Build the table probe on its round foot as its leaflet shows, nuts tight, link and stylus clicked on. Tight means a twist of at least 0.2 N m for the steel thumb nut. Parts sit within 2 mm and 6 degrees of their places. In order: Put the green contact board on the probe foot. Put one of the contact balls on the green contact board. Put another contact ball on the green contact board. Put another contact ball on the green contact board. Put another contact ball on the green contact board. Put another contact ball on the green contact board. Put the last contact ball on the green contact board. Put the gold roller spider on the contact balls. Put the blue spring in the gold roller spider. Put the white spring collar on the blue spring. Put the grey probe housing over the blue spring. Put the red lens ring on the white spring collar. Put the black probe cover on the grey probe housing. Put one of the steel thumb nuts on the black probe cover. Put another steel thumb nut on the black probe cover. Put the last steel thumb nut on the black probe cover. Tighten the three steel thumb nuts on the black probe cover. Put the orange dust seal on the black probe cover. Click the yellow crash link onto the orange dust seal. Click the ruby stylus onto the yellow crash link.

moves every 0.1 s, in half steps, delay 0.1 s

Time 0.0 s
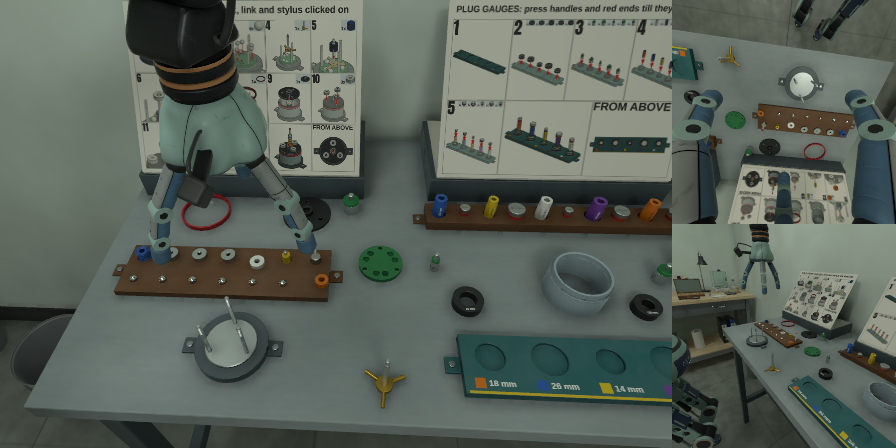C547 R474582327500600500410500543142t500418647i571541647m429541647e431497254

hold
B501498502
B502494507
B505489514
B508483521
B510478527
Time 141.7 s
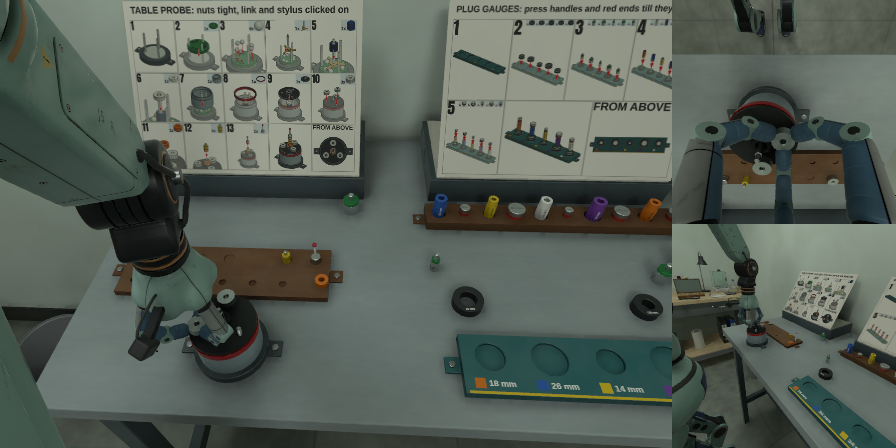C547 R453628321500600500416500554019t500482631i514508632m484508632e466498267

R500508500
Rt500506497i489494493m511494493
Rt500507496i488493492m512493492
hold
hold
R500500500
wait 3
Rt500505497i492496495m508496495
Rt500501499i498499499m502499499
Rt500498500i501501500m499501500
Rt500496500i503502500m497502500
Rt500496500i503502500m497502500
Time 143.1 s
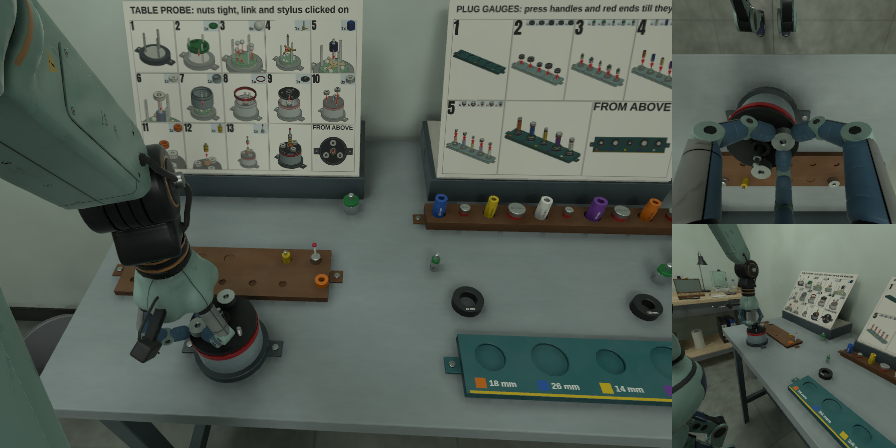C547 R453629321500600500416500554022t500480631i515509632m483509632e466499269

hold
Rt500499500i503501500
Ri502501500
R500492500t500496501i505503500m496502500
R500472500
R494458508m497502501
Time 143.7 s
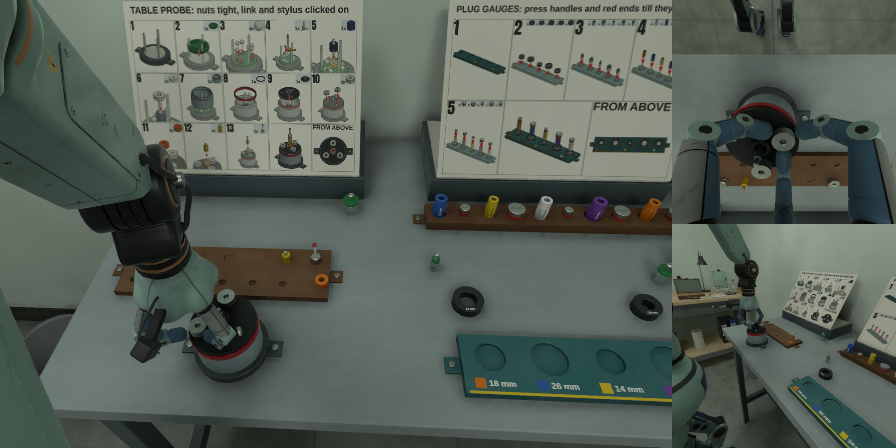C547 R453629321500600500416500554030t500477632i520511632m480511632e466499268

R480460534
R466476559
R456500578500502500500
R451518587
R450524592
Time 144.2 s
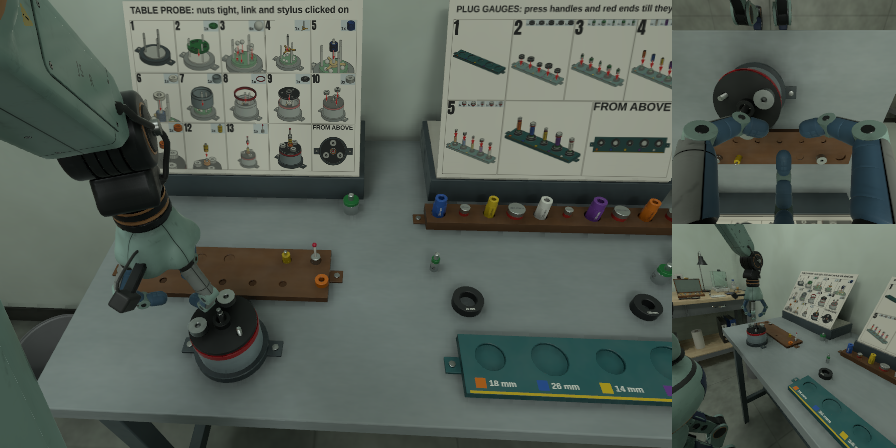C547 R446621333500600500416500555037t500473632i523513632m477513633e464500271

R450526592501502501500
R450530594
R451534593
R453540589501502501500
R461548569
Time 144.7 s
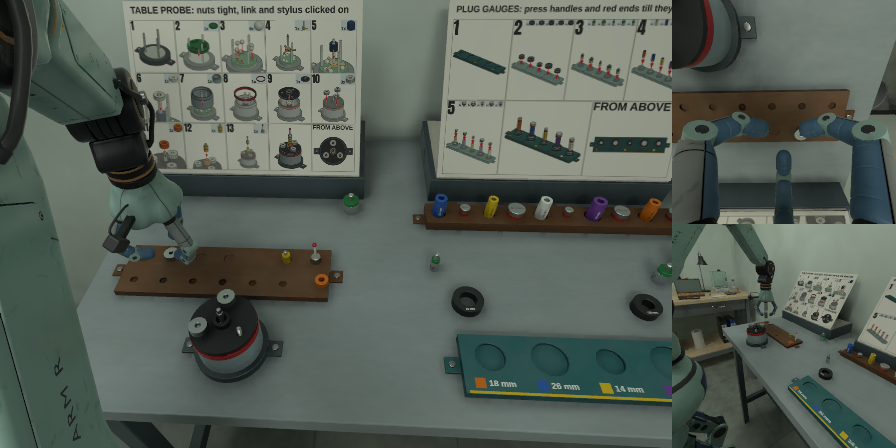C547 R433629358500600499417501556037t500473632i523513632m477513633e455514293

R479560535
R494562508
R500550500
R501532499
hold
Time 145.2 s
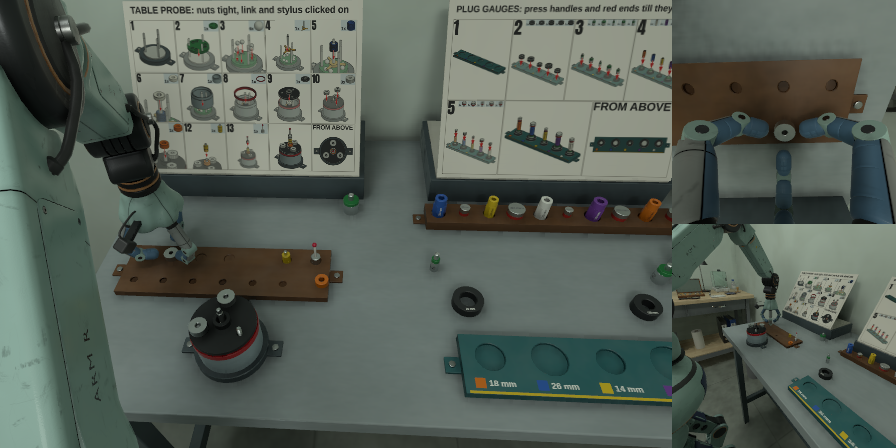C547 R427643367500600499417500556037t500473632i523513632m477513633e451525304

R500504500
hold
hold
R499500499
R496498496t500506500i496498500m505498499
hold
